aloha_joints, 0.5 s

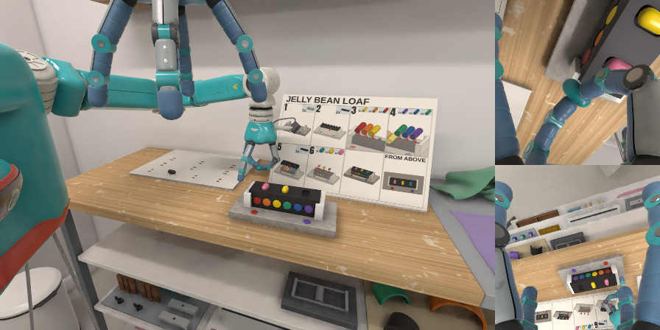R joints 108 29 -58 92 111 -106 2, 355 -3 327, 0 0 -100, 0 100 0, 126, tips 0 -73 123, 72 0 123, 0 72 123, -72 0 123. L joints 59 60 -46 91 -99 100 -7, 498 341 102, -1 -1 -100, 69 -73 0, 9, tips 0 12 111, 79 0 120, 0 -10 112, -79 0 120. Torso joints 456. Base. Camera 381 -248 348, 13 92 -37, 99 -14 -1
[1.027, 1.047, -0.797, 1.597, -1.736, 1.738, -0.130, 0.07, 0.000, 0.012, 0.111, 0.079, 0.000, 0.120, 0.000, -0.010, 0.112, -0.079, 0.000, 0.120, 1.891, 0.501, -1.012, 1.608, 1.938, -1.848, 0.036, 1.00, 0.000, -0.073, 0.123, 0.072, 0.000, 0.123, 0.000, 0.072, 0.123, -0.072, 0.000, 0.123, 0.456, 0.000, 0.000, 0.000]

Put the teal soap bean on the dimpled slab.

[1.244, 0.712, -0.889, 1.167, -1.847, 1.734, 0.108, 0.00, 0.000, 0.008, 0.109, 0.079, 0.000, 0.120, 0.000, -0.004, 0.107, -0.079, 0.000, 0.120, 1.892, 0.501, -1.011, 1.606, 1.939, -1.849, 0.036, 1.00, 0.000, -0.073, 0.123, 0.072, 0.000, 0.123, 0.000, 0.072, 0.123, -0.072, 0.000, 0.123, 0.456, 0.000, 0.000, 0.000]
